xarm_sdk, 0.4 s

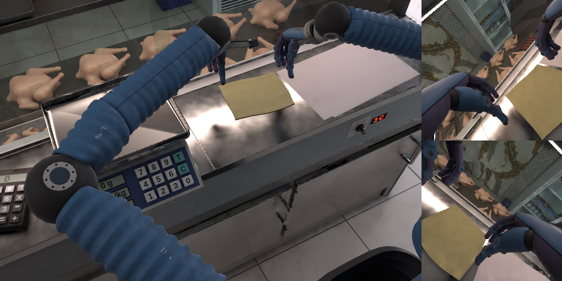R 771 -158 107, 0 12 -99, 100 -1 -1, 39, tips 15 12 145, 23 66 142, 6 67 142, -10 68 137. L 816 39 129, -3 -11 -99, -97 26 0, 39, tips 15 -12 144, 23 -67 142, 6 -67 142, -10 -67 137. Camera 46 425 898, 57 -26 -78, -44 -90 -2
right.set_servo_cartesian([770.7, -157.7, 107.2, -179.7, -6.7, 89.4])
right.set_gripper_position(287)
right.move_thumb(15.2, 12.3, 144.6)
right.move_index(23.0, 66.4, 142.3)
right.move_middle(5.9, 66.6, 142.2)
right.move_ring(-10.4, 67.8, 137.4)
left.set_servo_cartesian([816.3, 39.4, 129.4, 179.7, -6.8, -104.9])
left.set_gripper_position(289)
left.move_thumb(14.9, -12.1, 144.4)
left.move_index(22.9, -66.6, 142.2)
left.move_middle(5.8, -66.5, 142.1)
left.move_ring(-10.3, -67.0, 137.4)

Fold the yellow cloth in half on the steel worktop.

right.set_servo_cartesian([794.5, -147.5, 74.2, -180.1, -7.8, 89.0])
right.set_gripper_position(253)
right.move_thumb(15.2, 17.5, 145.1)
right.move_index(22.4, 64.7, 141.9)
right.move_middle(6.1, 65.8, 141.7)
right.move_ring(-10.4, 67.6, 137.4)
left.set_servo_cartesian([820.3, -1.3, 78.1, 180.3, -8.0, -106.7])
left.set_gripper_position(247)
left.move_thumb(14.8, -15.4, 143.8)
left.move_index(22.9, -65.6, 142.2)
left.move_middle(5.8, -67.1, 141.9)
left.move_ring(-10.3, -66.7, 137.4)
